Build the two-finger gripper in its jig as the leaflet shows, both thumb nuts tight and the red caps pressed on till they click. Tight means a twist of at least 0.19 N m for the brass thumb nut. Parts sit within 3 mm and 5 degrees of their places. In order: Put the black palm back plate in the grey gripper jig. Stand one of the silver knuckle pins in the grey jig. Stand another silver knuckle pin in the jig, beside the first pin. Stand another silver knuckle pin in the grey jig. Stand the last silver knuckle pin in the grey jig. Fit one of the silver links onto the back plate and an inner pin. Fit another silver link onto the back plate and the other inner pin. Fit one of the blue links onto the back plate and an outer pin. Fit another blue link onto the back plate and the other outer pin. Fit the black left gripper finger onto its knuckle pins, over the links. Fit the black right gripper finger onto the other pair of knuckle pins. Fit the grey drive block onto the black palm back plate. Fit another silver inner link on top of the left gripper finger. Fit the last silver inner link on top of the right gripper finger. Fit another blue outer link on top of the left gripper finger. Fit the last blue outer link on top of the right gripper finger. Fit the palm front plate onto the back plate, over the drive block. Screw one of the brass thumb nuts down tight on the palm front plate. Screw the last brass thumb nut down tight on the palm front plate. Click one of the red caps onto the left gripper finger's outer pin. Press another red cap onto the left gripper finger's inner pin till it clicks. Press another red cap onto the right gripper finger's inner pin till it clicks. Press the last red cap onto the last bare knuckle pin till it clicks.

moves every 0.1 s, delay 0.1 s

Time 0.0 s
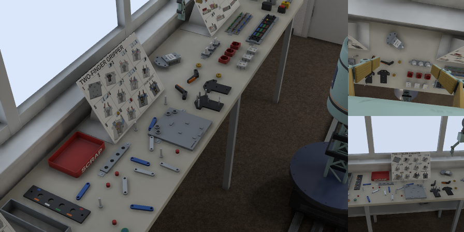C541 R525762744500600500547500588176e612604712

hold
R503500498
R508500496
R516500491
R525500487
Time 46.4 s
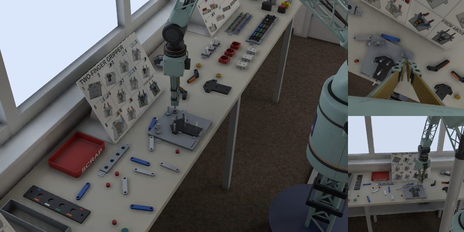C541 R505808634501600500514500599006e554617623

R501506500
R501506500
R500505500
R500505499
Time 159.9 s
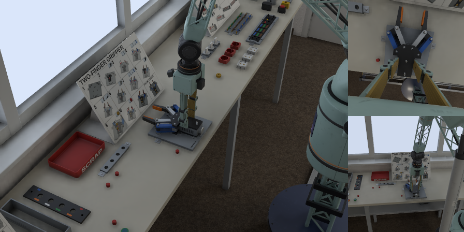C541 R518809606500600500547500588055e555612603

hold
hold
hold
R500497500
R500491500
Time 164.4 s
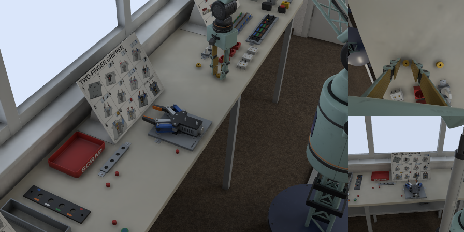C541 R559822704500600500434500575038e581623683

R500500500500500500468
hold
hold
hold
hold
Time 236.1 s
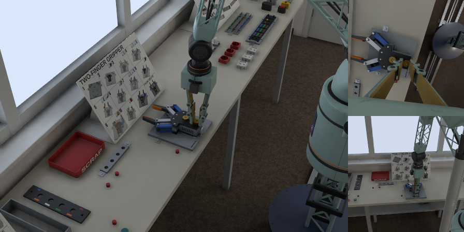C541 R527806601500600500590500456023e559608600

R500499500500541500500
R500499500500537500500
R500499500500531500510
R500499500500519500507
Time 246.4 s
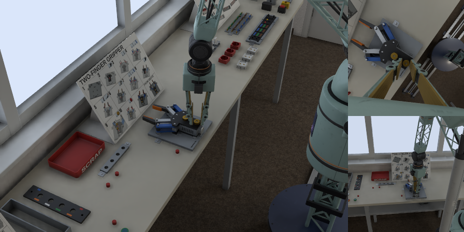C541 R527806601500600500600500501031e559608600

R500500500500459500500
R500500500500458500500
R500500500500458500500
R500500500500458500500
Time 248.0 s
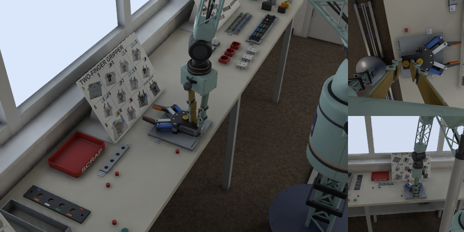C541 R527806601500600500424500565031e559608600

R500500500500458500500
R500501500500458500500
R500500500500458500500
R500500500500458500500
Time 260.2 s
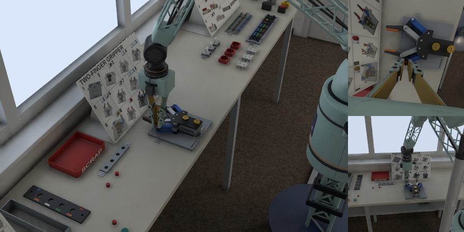C541 R487809601500600500588500453013e546622599

R500505500
R500504500
R500501500
R500498500
hold
R500498500
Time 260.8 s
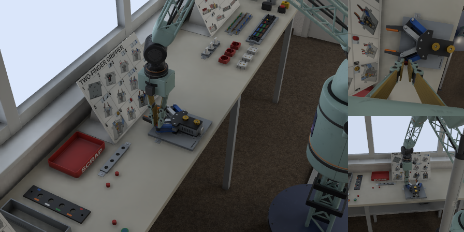C541 R487809602500600500588500453013e546622599

hold
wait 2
R500500500500500500510
R500500500500500500509
R500500500
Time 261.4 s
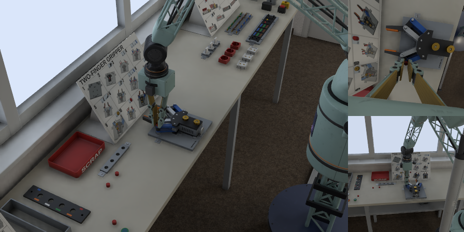C541 R487809602500600500588500453015e546622599

hold
R500501500
hold
R500500500
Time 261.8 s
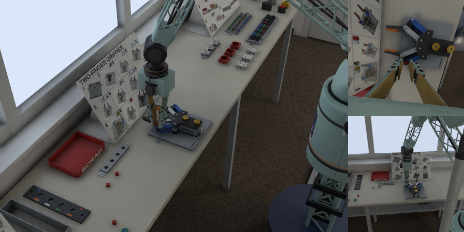C541 R487809601500600500588500453023e546622599

R500496500
R500492500
R500487500
R499486499
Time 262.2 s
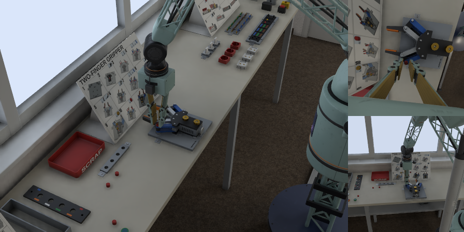C541 R487807601500600500588500453023e547621599

R496490493500499500500
R491498486500498500510
R483504473500496500500
R475506461500495500500
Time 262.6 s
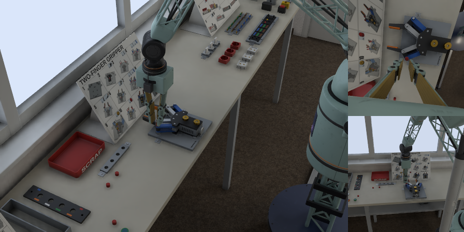C541 R485804598500600500589500455025e549619597

R469507450500493500500
R466509445500492500500
R464509443500492501500
R464509442500492501500
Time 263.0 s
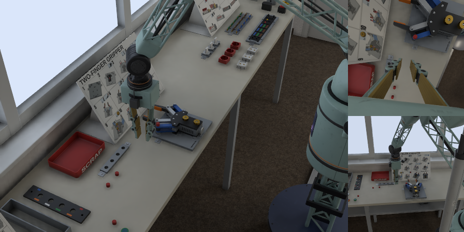C541 R472807578501600501593499464033e543627585

R464509443499492502500
R463510443499492502500
R464509443498492502500
R465509444498492502500
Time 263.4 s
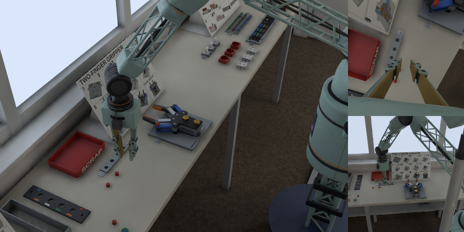C541 R457810554502600502597499475033e537639570

R469508451498493502500
R474507459499495502500
R482506472498496503500
R489504483
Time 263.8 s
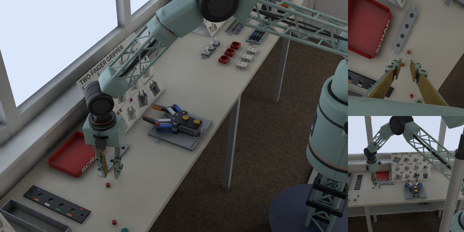C541 R445813535502600502599498483033e532653558

R495502493498499502500
hold
R499500500
hold
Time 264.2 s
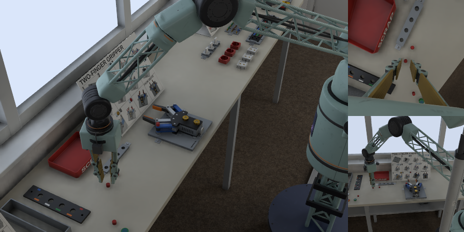C541 R443814532501600500599499485033e531656556

hold
hold
hold
R499503500
R499508499
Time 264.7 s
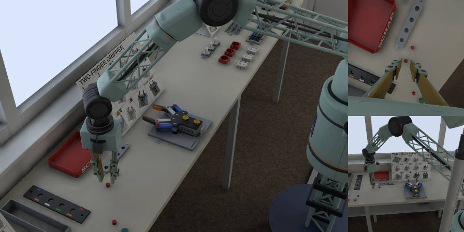C541 R443814532500600500599500485033e531655556

R499516499
R500520499
R500517500
R500510500
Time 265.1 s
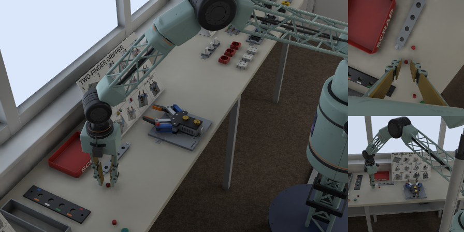C541 R442819532501600500599499485033e529659556

R500503500
hold
hold
R500500500500500500467
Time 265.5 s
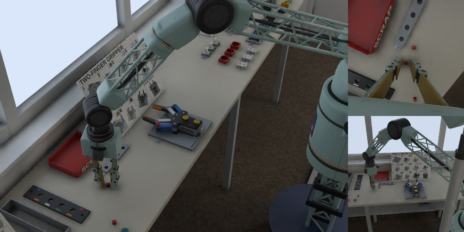C541 R442822532500600500599500485033e529661555

R500500500
hold
hold
hold
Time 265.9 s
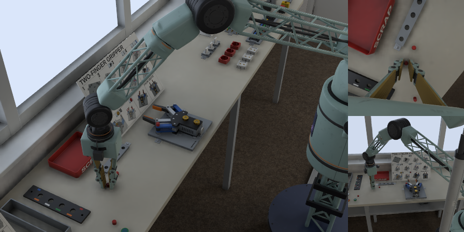C541 R442822532500600500599500485014e529661555

hold
hold
hold
R500494500
R501487501
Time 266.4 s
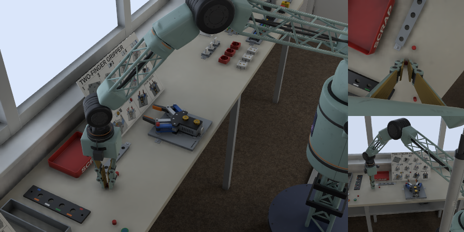C541 R442822532500600500599500485013e529661555

R503478506
R507475514
R516480529
R524487543
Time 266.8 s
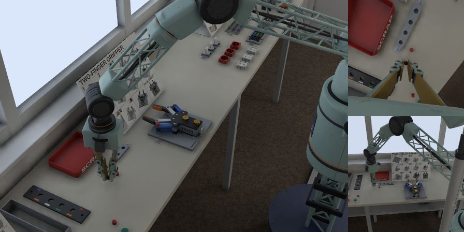C541 R444814536499600500599501485013e531654557

R530492556500500499500
R534491561
R535490564
R535491564
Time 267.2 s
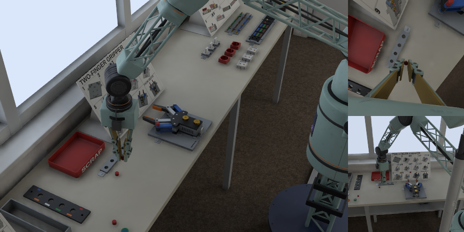C541 R457810558498600499599502485013e536639570

R535492565
R535492564
R536491564
R535491562
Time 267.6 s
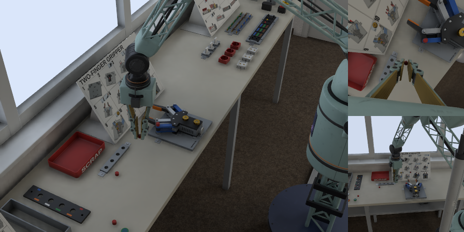C541 R472806584498600499599502485013e542628587

R531494556
R526496548
R518501533
R510503520
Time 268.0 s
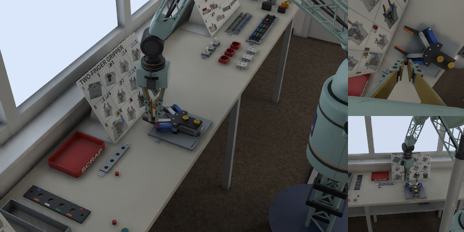C541 R485804606499600498599501485013e548620602

R504504508502499499500
hold
hold
R499500500
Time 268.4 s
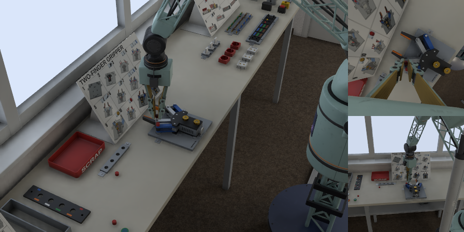C541 R487805609500600500599500486013e549620605

hold
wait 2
R500502500
R500504500
R500506501
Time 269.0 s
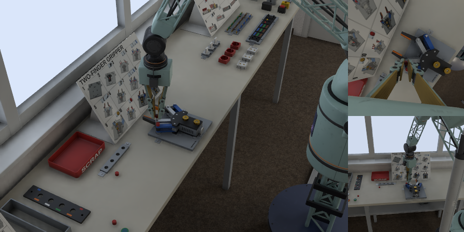C541 R486805609500600500599500486013e548620604

R500506501
R500507500
R500508500
R500509500
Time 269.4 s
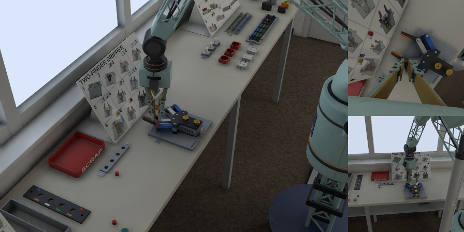C541 R486807610500600500599500486013e547622605

R500512500
R500508500
hold
R500505500
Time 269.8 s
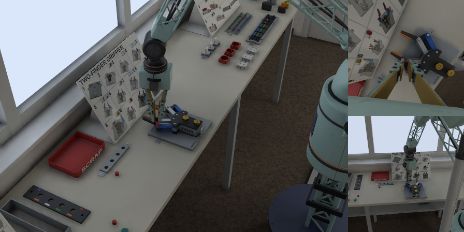C541 R486809609500600500599500486013e546623605

R500504500
R500501500
R500498500
R500497500
hold
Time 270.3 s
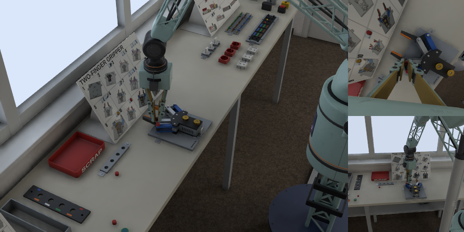C541 R486809609500600500599500486013e546623605

hold
R500499500
R500500500500500500510
hold
hold
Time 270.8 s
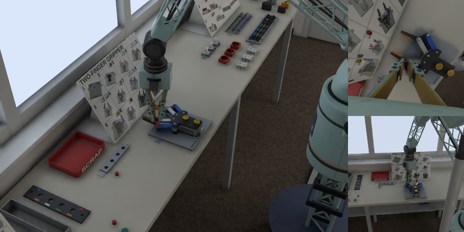C541 R486809609500600500599500486020e546623605

hold
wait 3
R500495500
R500489500
R500483500
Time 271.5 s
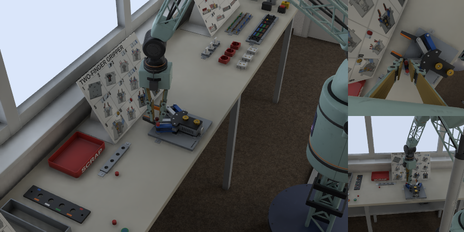C541 R486808609500600500599500486023e547622605

R498482497500499500500
R493488489500497500500
R488498478500494499509
R480507465500489499500
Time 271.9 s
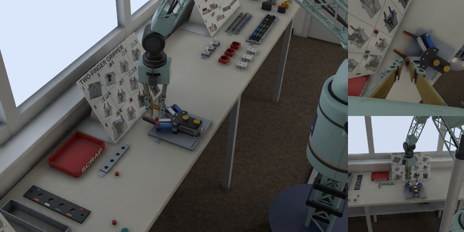C541 R485802607499600500599501489024e550618603

R473510454500485500500
R469511445500483500500
R468512442500482501500
R467513441500482501500
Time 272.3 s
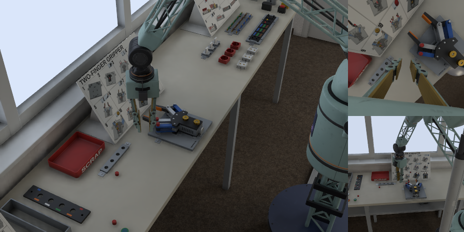C541 R473806587501600500599499510032e544625592

R467512441499482501500
R466512441499482501500
R468512443498482502500
R471510448498484502500
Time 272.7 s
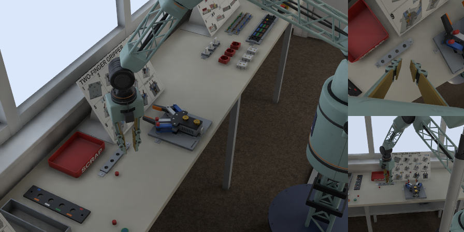C541 R460811564502600502594497535032e537637576

R475510458498486502500
R482506471498490502500
R490504482498494502500
R495501492
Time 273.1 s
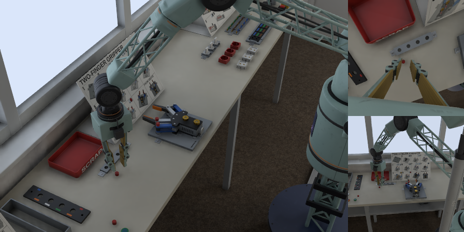C541 R450814548502600501586498551032e533647565

R498501498499500502500
hold
hold
hold
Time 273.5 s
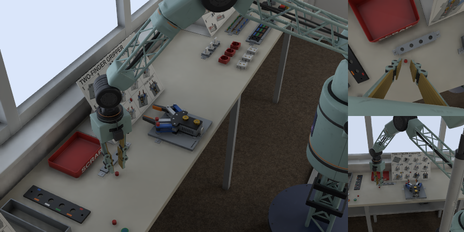C541 R450814547500600500585500552032e533648564

hold
hold
R500503499
R500508498
R500516499
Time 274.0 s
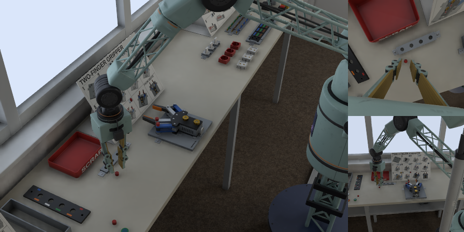C541 R450814547500600500585500552033e533648564

R500520500
R500516500
R500509500
R500504500
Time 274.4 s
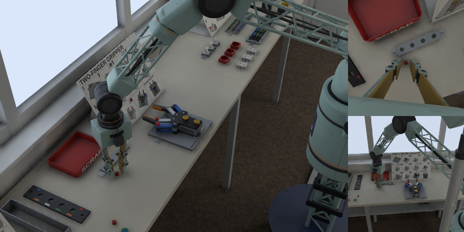C541 R450821546500600500585499552032e530653563

R500502500
hold
R500499500500500500467
R500500500
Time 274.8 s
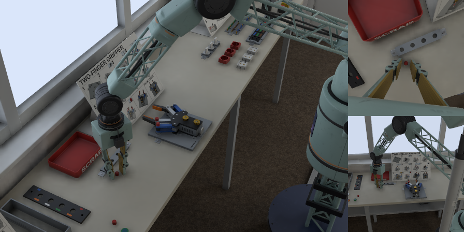C541 R450822546500600500585500552032e530653563

hold
hold
hold
hold
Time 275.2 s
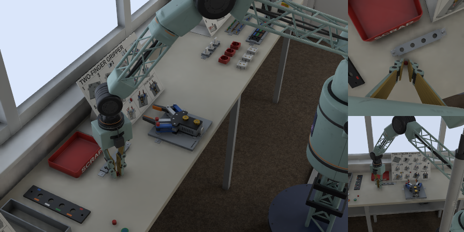C541 R450822546500600500585500552014e530653563

hold
hold
R500494500
R500488501
R502479503
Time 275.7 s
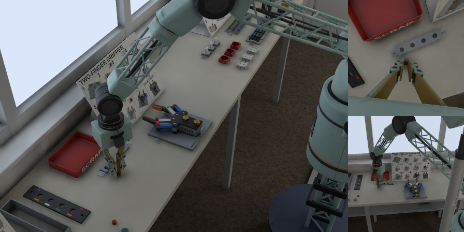C541 R450822546500600500585500552013e530653563

R504476507
R511479519500501500500
R518487532500502499500
R525492546500503499500
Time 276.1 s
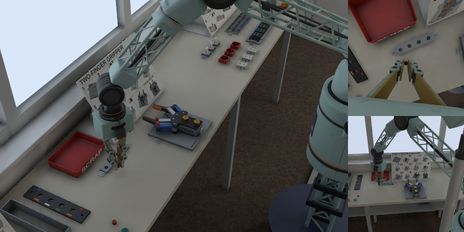C541 R452813550499600500586500552013e534645566

R530491555500503499500
R533489560500503499500
R534489561500503498500
R534490562501504498500
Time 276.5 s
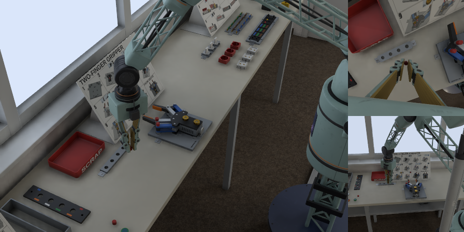C541 R464809571498600499588502548013e539633580

R534491562501504498500
R534490562502504498500
R534490562502503497500
R534490561502503498500
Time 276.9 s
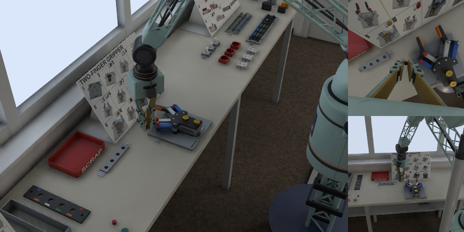C541 R478805596498600499590503543013e546623596

R533491560501504498500
R531494555501504498500
R526499548501503498500
R519507535
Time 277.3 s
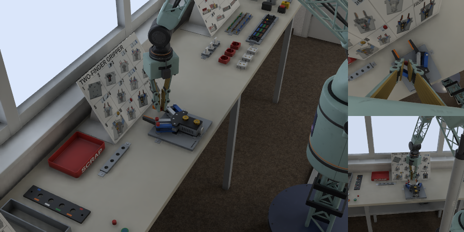C541 R492801620498600498592502539013e553616612

R512511522502501498500
R505510510
R501505503
hold
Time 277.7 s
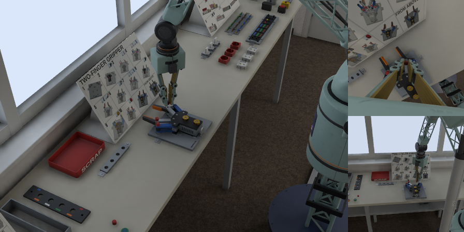C541 R498805630500600499593500537013e554617620

hold
hold
hold
hold
